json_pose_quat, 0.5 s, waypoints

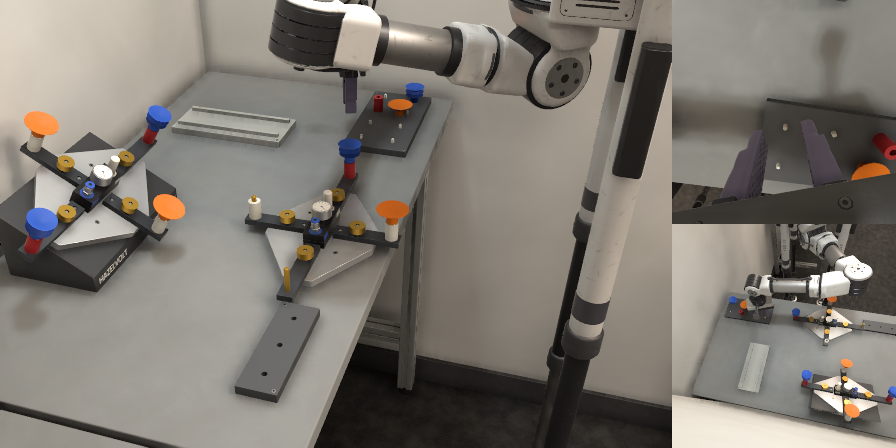R 585 -173 950, 0 0 -100, 38 -93 0, 33. Base. Camera 214 1105 1573, 25 -79 -56, -96 -29 -1
{"arm": {"position": [0.585, -0.173, 0.950], "rotation": [0.002, -0.981, -0.192, 0.001], "gripper": 0.033}, "base": [0.000, 0.000, 0.000]}

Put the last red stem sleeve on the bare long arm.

{"arm": {"position": [0.557, -0.308, 0.934], "rotation": [-0.001, -0.982, -0.191, 0.002]}}
